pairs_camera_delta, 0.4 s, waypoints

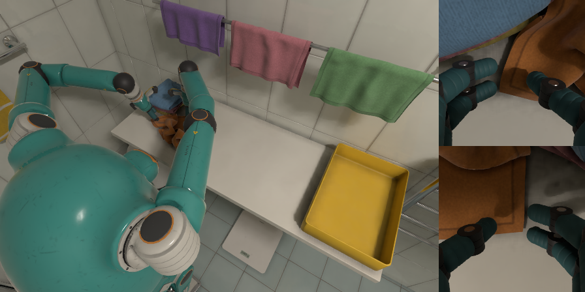R -132 -139 1087, -9 56 82, 2 -82 57, 26, tips 0 -22 145, 12 22 146, -12 21 146. L -284 -135 1082, 21 36 91, 58 71 -41, 26, tips 0 22 145, 12 -21 146, -12 -21 147. Base. Camera 1667, -2 -61 -79

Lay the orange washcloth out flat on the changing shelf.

R: position x=+1 y=+9 z=+12 rotation rx=+0.2 ry=+0.8 rz=+1.5 grip=+1 thumb thumb_x=+0 thumb_y=+0 thumb_z=+0 index index_x=+0 index_y=+0 index_z=+0 middle middle_x=+0 middle_y=+0 middle_z=+0 | L: position x=+1 y=+10 z=+13 rotation rx=+0.0 ry=+0.1 rz=+0.1 thumb thumb_x=+0 thumb_y=+0 thumb_z=+0 index index_x=+0 index_y=+0 index_z=+0 middle middle_x=+0 middle_y=+1 middle_z=+0
